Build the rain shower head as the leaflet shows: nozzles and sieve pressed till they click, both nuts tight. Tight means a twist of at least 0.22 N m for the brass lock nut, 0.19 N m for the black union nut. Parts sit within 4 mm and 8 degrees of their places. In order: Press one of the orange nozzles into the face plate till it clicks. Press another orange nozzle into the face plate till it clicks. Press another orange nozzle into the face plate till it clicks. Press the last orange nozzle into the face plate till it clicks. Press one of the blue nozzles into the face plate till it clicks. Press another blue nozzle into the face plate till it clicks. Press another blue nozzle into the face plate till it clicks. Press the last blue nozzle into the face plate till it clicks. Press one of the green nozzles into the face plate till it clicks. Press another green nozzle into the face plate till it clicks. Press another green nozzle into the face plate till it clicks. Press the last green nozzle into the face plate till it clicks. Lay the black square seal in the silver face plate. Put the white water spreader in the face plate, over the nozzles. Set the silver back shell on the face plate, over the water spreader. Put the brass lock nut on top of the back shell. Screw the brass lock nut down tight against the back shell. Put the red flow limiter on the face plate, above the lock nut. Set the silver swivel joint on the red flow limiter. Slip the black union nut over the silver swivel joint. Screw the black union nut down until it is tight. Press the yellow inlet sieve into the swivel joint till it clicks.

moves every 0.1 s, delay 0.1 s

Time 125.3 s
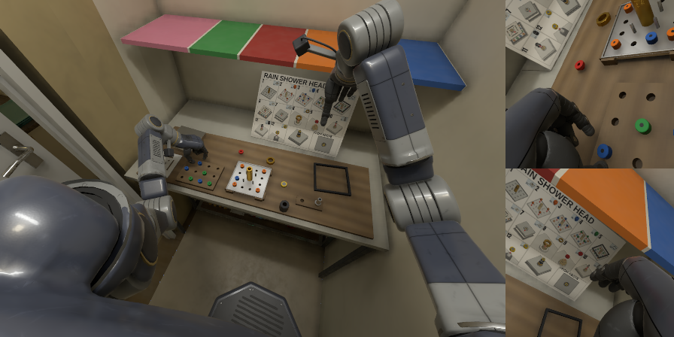C553 R548583365500600500538500592096t515488623i521606624m504606625r487607622l472604602e573584293 L440662386501600500411501455019t515477624i515429626m506456574r490460566l479461559e435623305

hold
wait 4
L501500498
L501503498
L501504498
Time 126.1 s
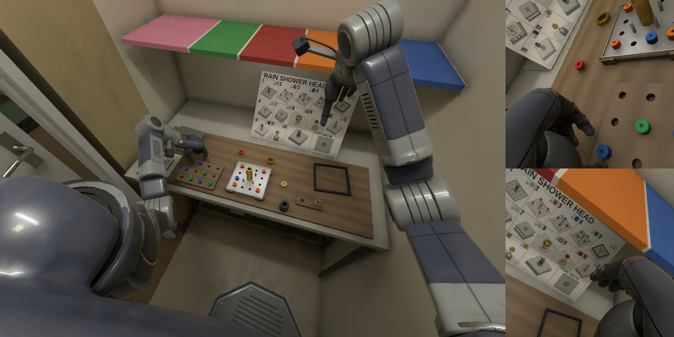C553 R548583365500600500538500592096t515488623i521606624m504606625r487607622l472604602e573584294 L440662386501600500411501454019t515477624i515429626m506456574r490460566l479461559e435623305

L500504499
L500503499
L501503499
L501503499
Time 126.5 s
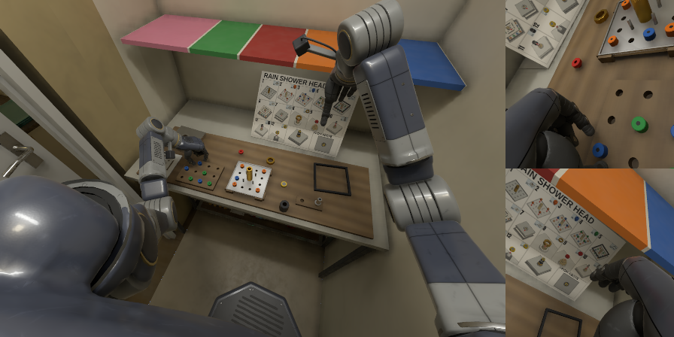C553 R548583365500600500538500592096t515488623i521606624m504606625r487607622l472604602e573584294 L440664386501600500411501455019t515477624i515429626m506456574r490460566l479461559e435624305

L500503499
L500502499
L500501499
hold
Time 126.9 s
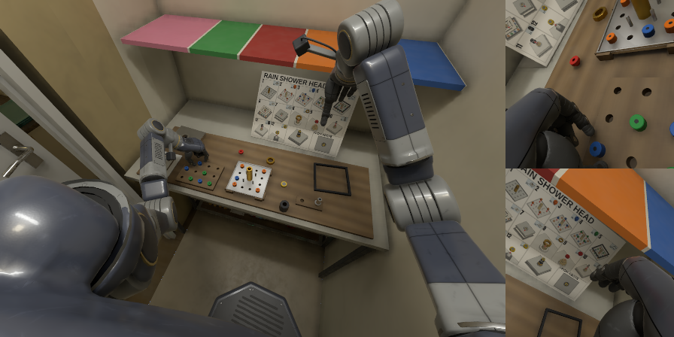C553 R548583365500600500538500592096t515488623i521606624m504606625r487607622l472604602e573584294 L440666386501600500411501454019t515477624i515429626m506456574r490460566l479461559e435624305

L501500499
hold
L501501498
hold
L500499499i499500500
hold
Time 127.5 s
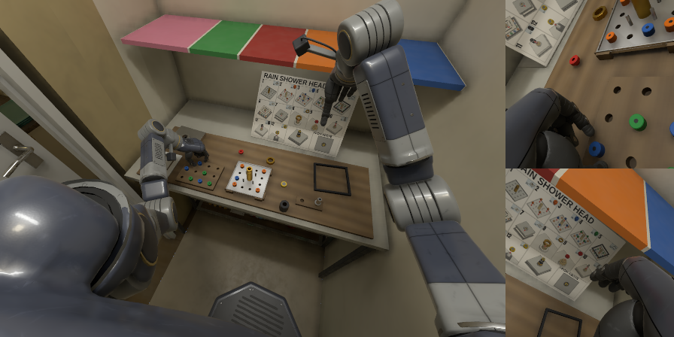C553 R548583365500600500538500592096t515488623i521606624m504606625r487607622l472604602e573584294 L440667386501600500411501454019t515477624i515430625m506456574r490460566l479461559e436624305

L501499499
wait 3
Lt500496500i500505500
L500499498
Lt500496500i500506500
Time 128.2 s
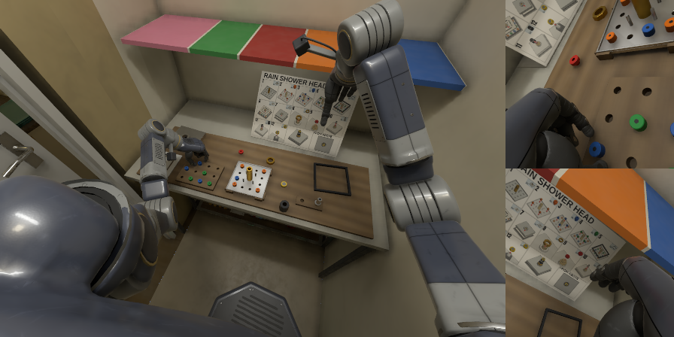C553 R548583365500600500538500592096t515488623i521606624m504606625r487607622l472604602e573584294 L440667386501600500411501454018t515476624i515430626m506456574r490460566l479461559e436624305

Lt500496500i501506500
Li501506500
Lt500496500i501506500
L500499499t500496500i501506500
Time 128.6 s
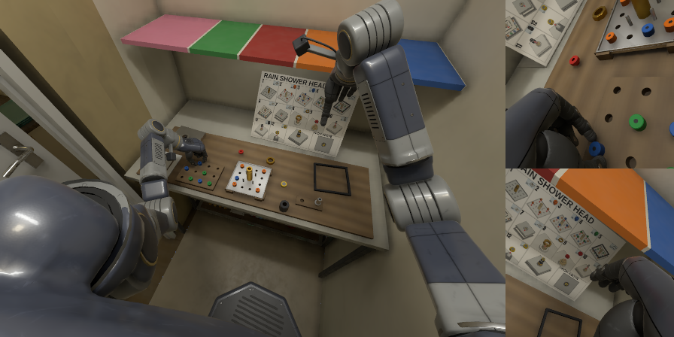C553 R548583365500600500538500592096t515488623i521606624m504606625r487607622l472604602e573584294 L440667386501600500411501454009t515471624i515437626m506456574r490460566l479461559e436624305

Li501506500
Lt500499500i500504499
Lt501495498i501507497m500500499r500500498l500500499
Lt501490497i501511496m500500497r500500497l500500497
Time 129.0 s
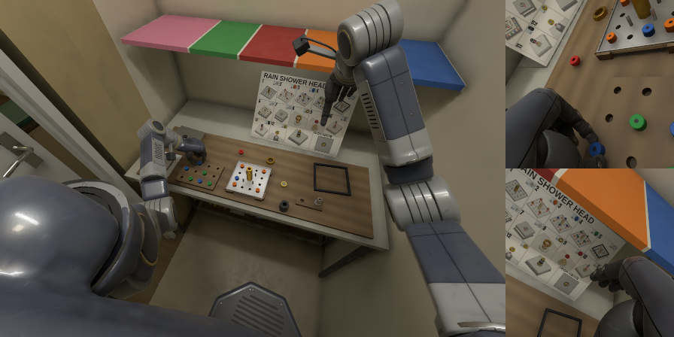C553 R548583365500600500538500592096t515488623i521606624m504606625r487607622l472604602e573584294 L440666386501600500411501454006t515470625i516441626m506456574r490460566l479461559e435624305

Li502509497l501500497
Lt500492498i501507498m500500497r500500497
Lm500500497r500500497l501499498
Lm500500497l500500498
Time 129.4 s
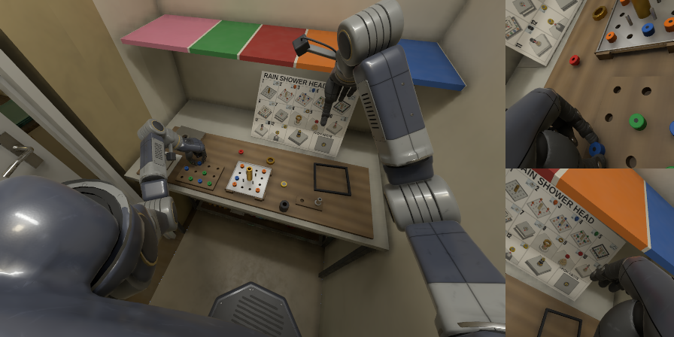C553 R548583365500600500538500592096t515488623i521606624m504606625r487607622l472604602e573584294 L440667386501600500411501454005t515469624i516442626m506456571r490460563l479461556e435624305

Lt501495499i501504499m500500497r500500497l500500498
L500497499r500499498l500499499
L500495499l500499500
L501493499
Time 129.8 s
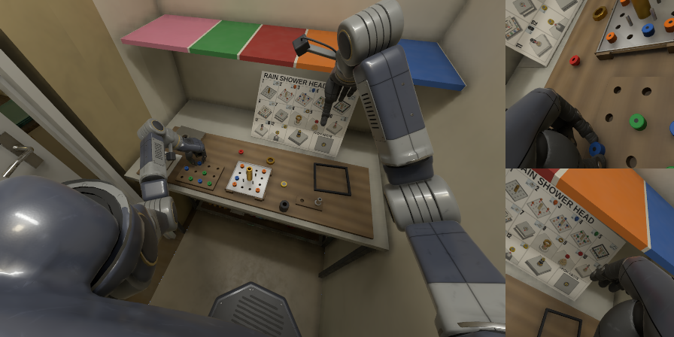C553 R548583365500600500538500592096t515488623i521606624m504606625r487607622l472604602e573584294 L440666386501600500411501454005t515469624i516441626m507456567r490459560l479460554e435624305

L501491498
L502486498
L506483498
L518486496
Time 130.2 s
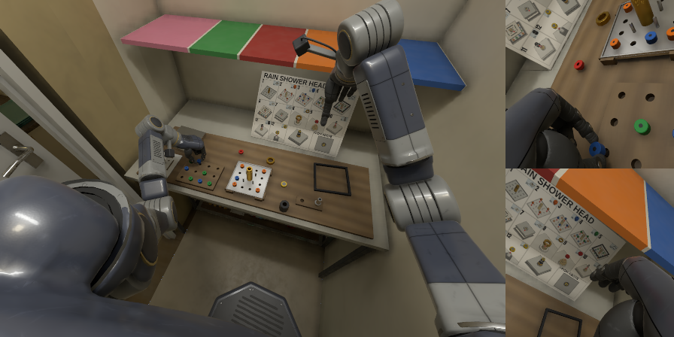C553 R548583365500600500538500592096t515488623i521606624m504606625r487607622l472604602e573584294 L440661386500600500411501454005t515469624i516441626m507456567r490459559l479459554e435624305

L530492494
L535496494
L535498494
L534498494
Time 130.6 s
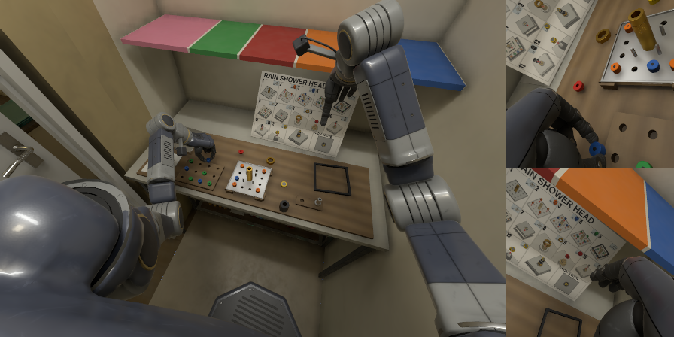C553 R548583365500600500538500592096t515488623i521606624m504606625r487607622l472604602e573584294 L453658385500600500411500454005t515469624i516441626m507456567r490459559l479459554e439626303

L534498494
L534499494
L534499495
L534499494
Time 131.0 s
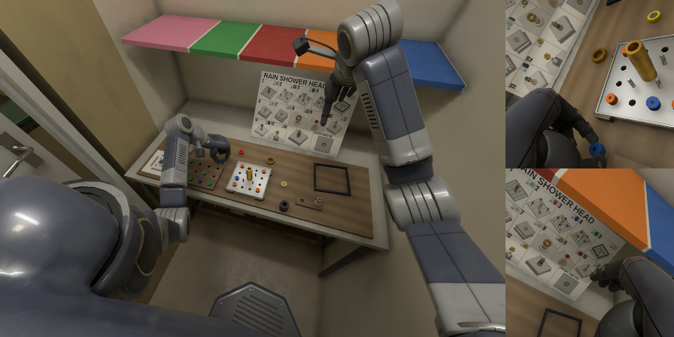C553 R548583365500600500538500592096t515488623i521606624m504606625r487607622l472604602e573584294 L468658382500600500411500454005t515469624i516441626m507456567r490459559l479459554e444628300

L534499494
L534499495
L534500496
L533501494
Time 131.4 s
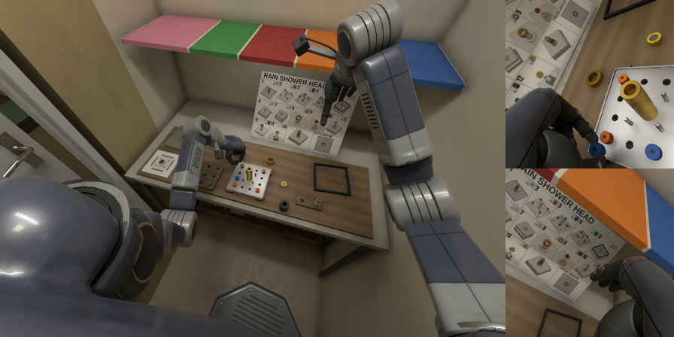C553 R548583365500600500538500592096t515488623i521606624m504606625r487607622l472604602e573584294 L483658381500600500411500454005t515469624i516441626m507456567r490459559l479459554e448629299

L530503493
L518509495
L507513496
L501509497
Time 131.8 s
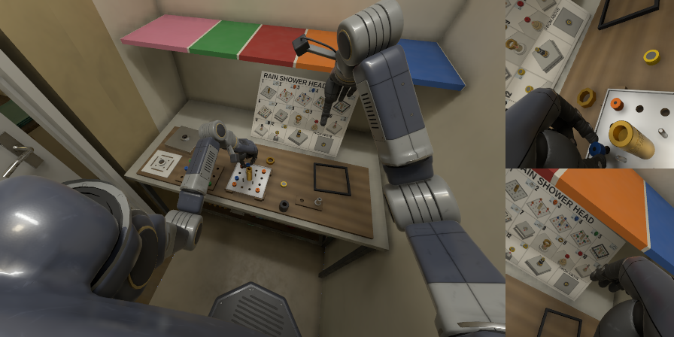C553 R548583365500600500538500592096t515488623i521606624m504606625r487607622l472604602e573584294 L493661379500600500411500454005t515469624i516441626m507456567r490459559l479459554e451630298

hold
hold
hold
L502499501
L504499502
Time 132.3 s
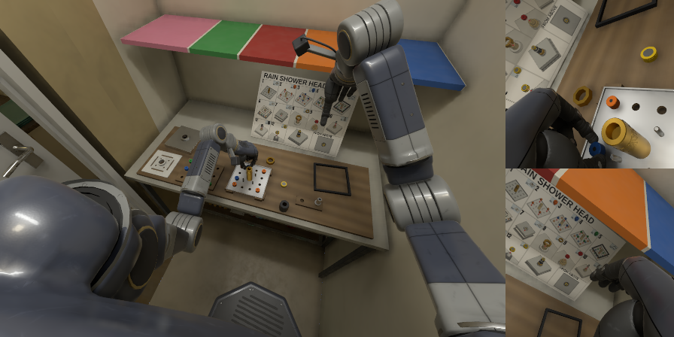C553 R548583365500600500538500592096t515488623i521606624m504606625r487607622l472604602e573584294 L493663379501600500411500454005t515469624i516441626m507456567r490459559l479459554e451631297

L504499502
L503499501
hold
hold
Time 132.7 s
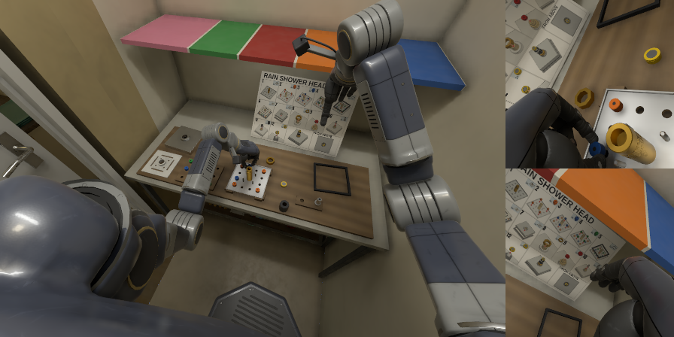C553 R548583365500600500538500592096t515488623i521606624m504606625r487607622l472604602e573584294 L494663380501600500411500454005t515469624i516441626m507456567r490459559l479459554e452630298

L500499499
hold
hold
L500500499
L499501498
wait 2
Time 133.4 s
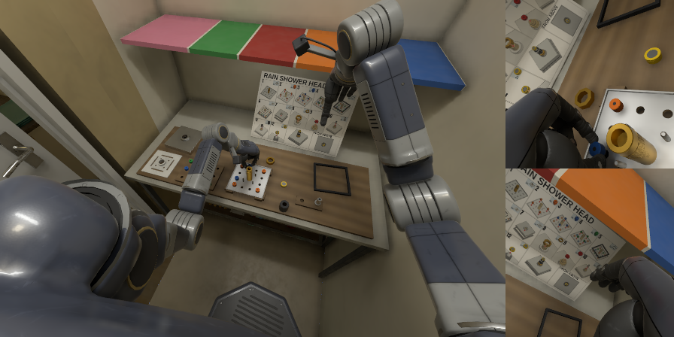C553 R548583365500600500538500592096t515488623i521606624m504606625r487607622l472604602e573584294 L494663380501600500411500454005t515469624i516441626m507456567r490459559l479459554e452630298

hold
L500500499500500501500
hold
L500500498
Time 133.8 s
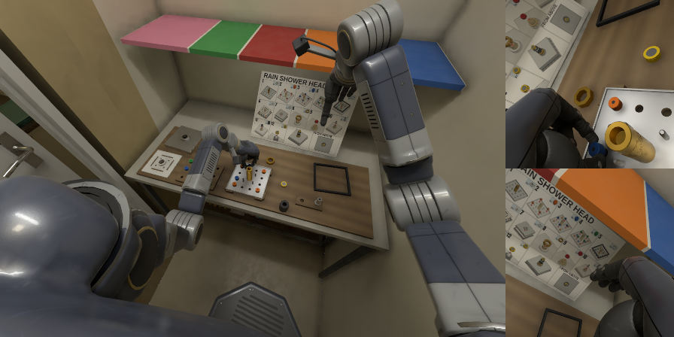C553 R548583365500600500538500592096t515488623i521606624m504606625r487607622l472604602e573584294 L494664380500600500411500454005t515469624i516441626m507456567r490459559l479459554e452630298

L500501498t502495499i500504499r500500501
hold
L500501499
L500502499
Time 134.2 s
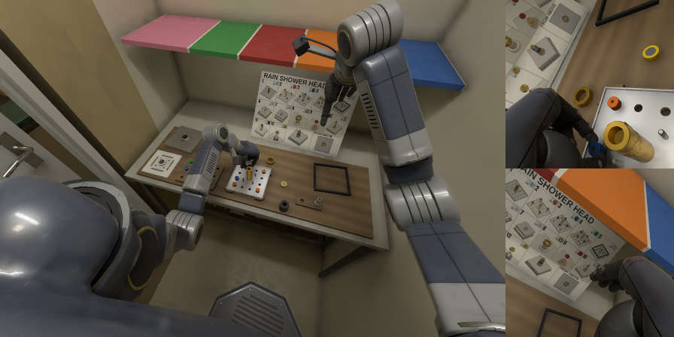C553 R548583365500600500538500592096t515488623i521606624m504606625r487607622l472604602e573584294 L494664380500600500411500454005t516469624i516441626m507456567r490459560l479459554e452630298

L501502499
L501502499t500496499i500505498
L500502499t500495499i500506498r500500499
L500499499t500493498i501507498m500500499r500499498l500500499
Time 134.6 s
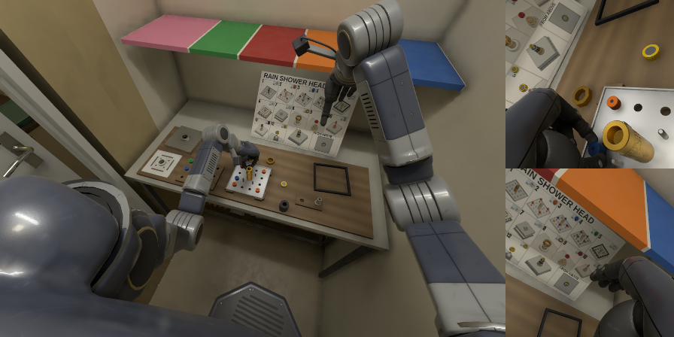C553 R548583365500600500538500592096t515488623i521606624m504606625r487607622l472604602e573584294 L494665380500600500411500454004t517469624i516442626m507456567r490459560l479459554e452630298

Lm500500498l500500498
Lr499499498
Lm500499498
hold
hold
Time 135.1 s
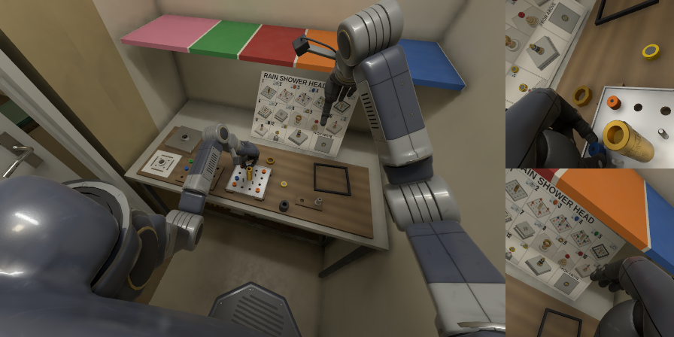C553 R548583365500600500538500592096t515488623i521606624m504606625r487607622l472604602e573584294 L494665380500600500411500454005t516468624i516442626m507455565r490458558l478459553e452630298

L500499498t500496499i501504499
L501500497m500501501r500500501l500500501
L500500497m500501502
L500499497t499496499r500500502
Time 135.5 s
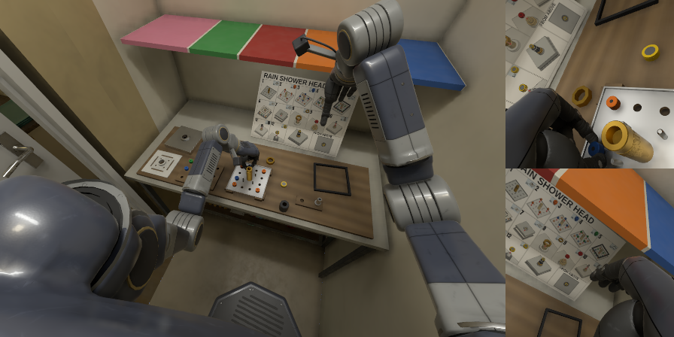C553 R548583365500600500538500592096t515488623i521606624m504606625r487607622l472604602e573584294 L494665379500600500411500454005t516469624i516441626m507455565r490458558l478459553e452630298

hold
hold
L500500498t500494499i500507498m500500501l501500501
L499502498t501492498i501509497m500500499r500500499l501500500
L499504498m500500498r500500498l500499498
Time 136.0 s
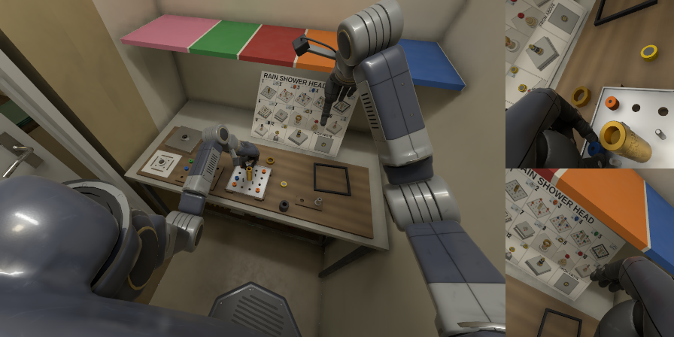C553 R548583365500600500538500592096t515488623i521606624m504606625r487607622l472604602e573584294 L494665379500600500411500454004t516468624i516441626m507456567r490458560l478459554e452630297

L499505498t501490497i502512496m500500497r500499497
L499505499t501488496i502513495m500499498
L499505499t501486495i502515494m500499498r500499498l500500499
Lt501485495i503517494
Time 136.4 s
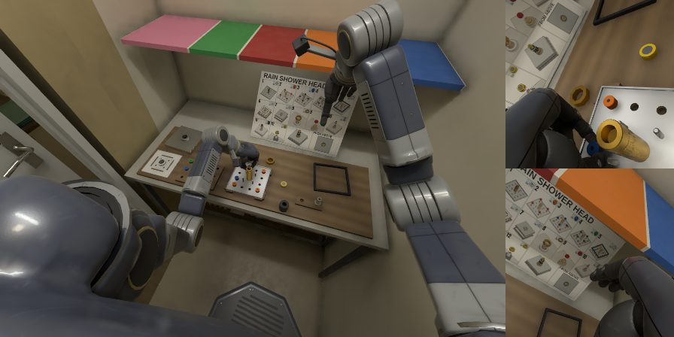C553 R548583365500600500538500592096t515488623i521606624m504606625r487607622l472604602e573584294 L494665379500600500411500454003t516467624i516442626m507456564r490457557l478458552e452631297

L499505498t501483494i503518493
Lt502482494i504519492
L499505498
L499505498i503519492
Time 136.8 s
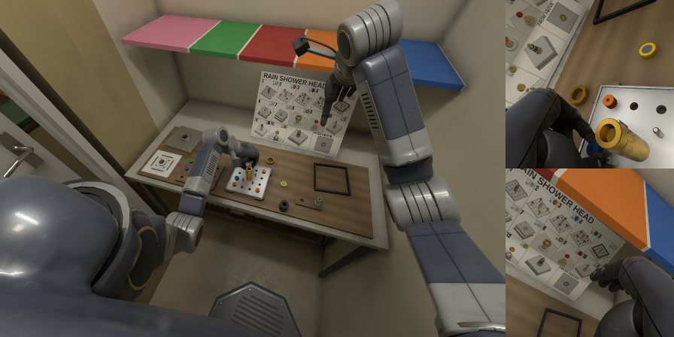C553 R548583365500600500538500592096t515488623i521606624m504606625r487607622l472604602e573584294 L494666379500600501411500454003t515467624i517442625m507455563r490457556l478458551e452631297

L499505497
hold
Lt505481494
hold
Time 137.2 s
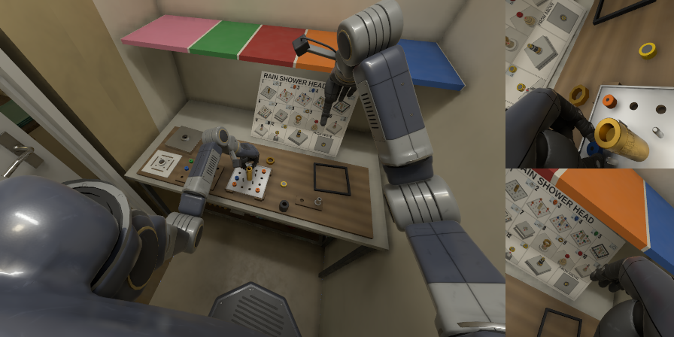C553 R548580362500600500539500592096t515488623i521606624m504606625r487607622l472604602e573581291 L494663376500600501411501455003t514467624i519443625m507455563r490457556l478458551e452627294

hold
L499506498
hold
L499507498t507481494
hold
L499508498
hold
hold
hold
Lt508481493i501517493
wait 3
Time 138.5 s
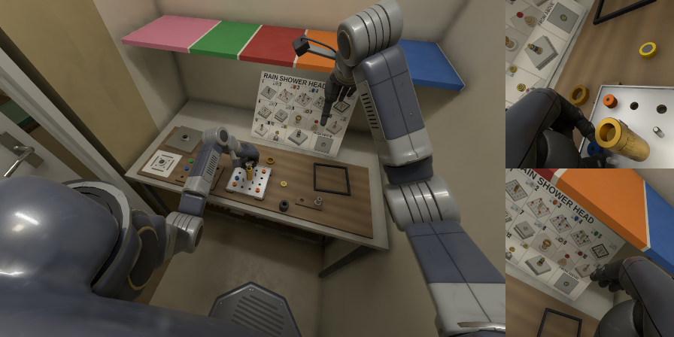C553 R548580362500600500539500592096t515488623i521606624m504606625r487607622l472604602e573581291 L494663377500600501411501455003t515468624i519443625m507455563r490457556l478458551e452627295

L500501499t505485495i499514494
L500502499t502495499i500504499
L500500500t500501500i501500500
L500498499t499501500i501498500
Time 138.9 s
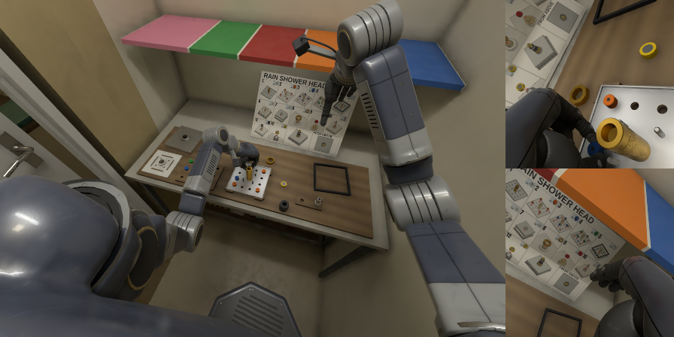C553 R548583365500600500538500592096t515488623i521606624m504606625r487607622l472604602e573584294 L494666380500600500411500455004t516469624i518443625m507455563r490457556l478458551e452631298

L500495498t499503500i500497500
L500491498t499504500i500496500
L500489498t500504500i499493500m500501505r500502503l501502502
L500490499t500501500i497495500m500500506r500501503l501503503
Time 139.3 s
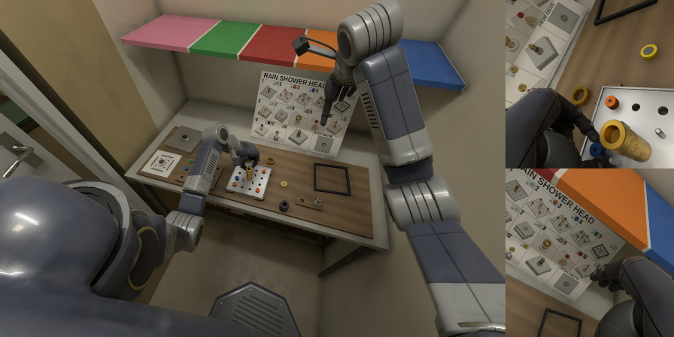C553 R548583365500600500538500592096t515488623i521606624m504606625r487607622l472604602e573584294 L494664379500600500411500454009t515472624i519439625m507455563r490457556l478458551e452630297

L501494499m500500506r500502507l501502505
Li498499500m499500506r500500504
L500499499i499499500r500500504l500500503
Lm500501504r500500502
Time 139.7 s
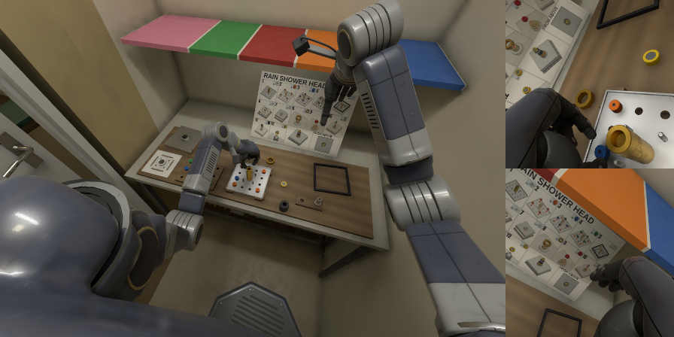C553 R548583365500600500538500592096t515488623i521606624m504606625r487607622l472604602e573584294 L494662379500600500411500454013t515473624i516434625m507455570r490459562l479461556e452630298

L500499499i499500500r500500502l500500502
hold
L500500499t500496500i500505500r500501502l501500502
L498502499
L497503499t500496500i500505500
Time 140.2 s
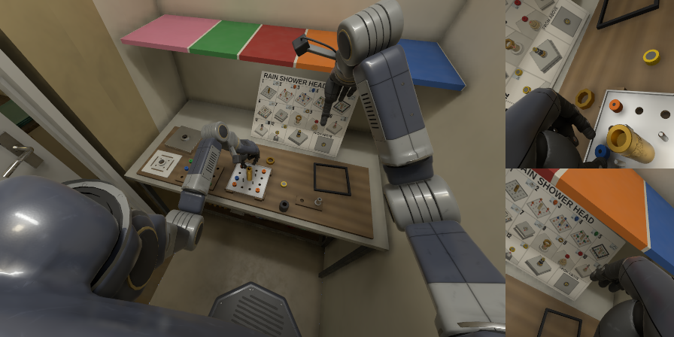C553 R548583365500600500538500592096t515488623i521606624m504606625r487607622l472604602e573584294 L494662379500600500411500454011t515472624i515434626m507457574r490459565l479461559e452630298

Lt500496500i501505500
Li501505500
Lt500497500i501506500
Lt500496500i500505500
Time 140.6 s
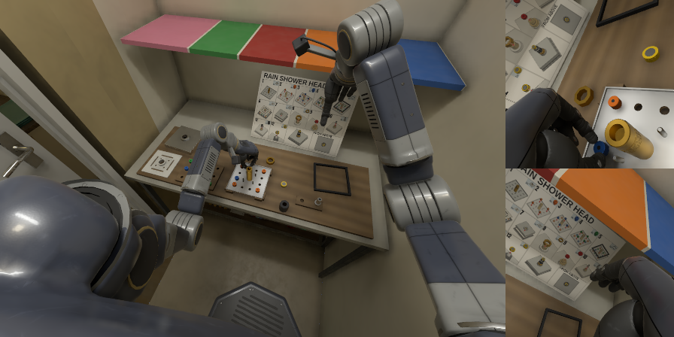C553 R548583365500600500538500592096t515488623i521606624m504606625r487607622l472604602e573584294 L493663379500600500411500454003t515467624i516441626m507456574r490460566l479461559e452630298

Li500505500
Lt499496500i500505499
L500499498t499496500
L499500498t500496500
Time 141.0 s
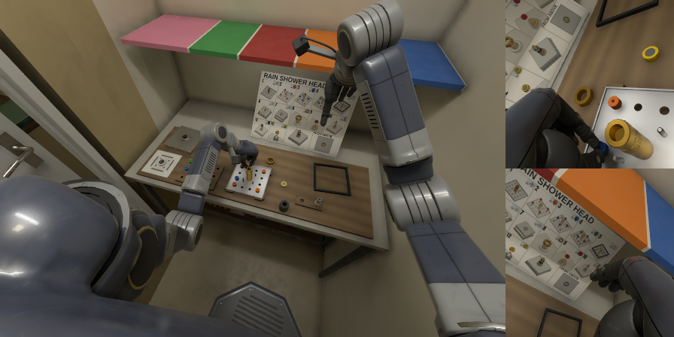C553 R548583365500600500538500592096t515488623i521606624m504606625r487607622l472604602e573584294 L493663379500600500411500454000t515463624i516447626m507456574r490460566l479461559e452630298

L499501498t500496500i500501500
L499502498t500499500i500501500
L500503498t501494498i501506498m500500499r500500499l500500499
L500499499t501487495i502513495m500500497r500500497l500500498
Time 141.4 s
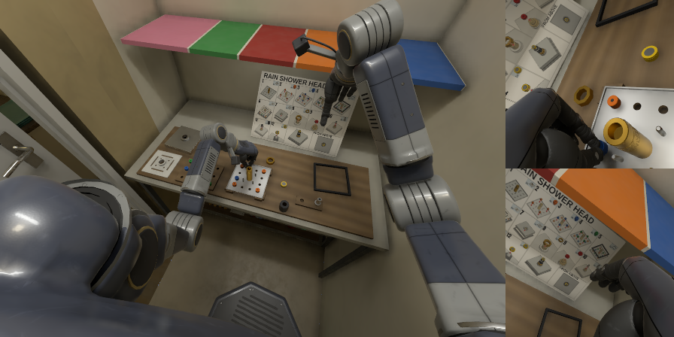C553 R548583365500600500538500592096t515488623i521606624m504606625r487607622l472604602e573584294 L493663379500600500411500454000t515461625i517448626m507456574r490460566l479461559e451630298

Lt502482493i503518493l500500497
Li503517493m500500497r500500497l501500497
Lm500500497r500500497
Lt501492498i500506498m500500497r500500497l501499498
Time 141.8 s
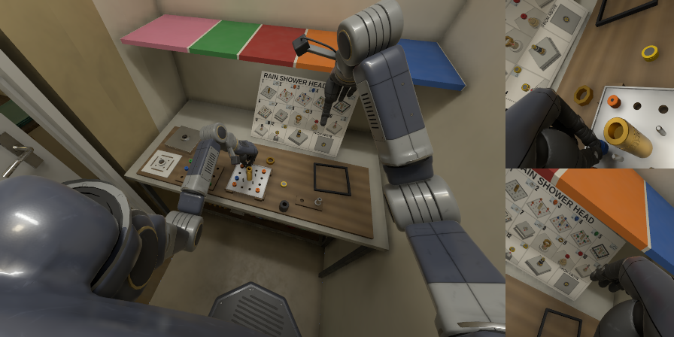C553 R548583365500600500538500592096t515488623i521606624m504606625r487607622l472604602e573584294 L493663379500600500411500454000t514459624i518451625m507456571r490460563l479461557e451630298

Li500504498m500500497r500499498l500499499
Lt503483494i502514494r500499498l500499499
Lt502491498i501506498m500500498l500499499
L500502499t501496499i500499500m500500502r500500501l500500501
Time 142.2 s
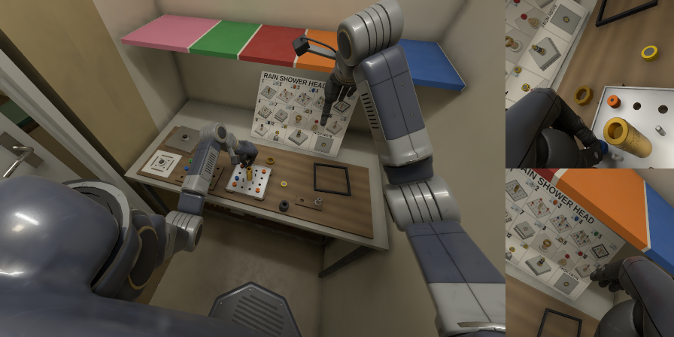C553 R548583365500600500538500592096t515488623i521606624m504606625r487607622l472604602e573584294 L493663379500600500411500454000t514460625i517451625m507456567r490459560l479460555e451630298

L500505498t501496500i499498501m500500504r500500503l500501503
L500506498t501496499m500500505r500500504l500501504
L500507498m500500504r500500504
Li500499500m500500503l500500502
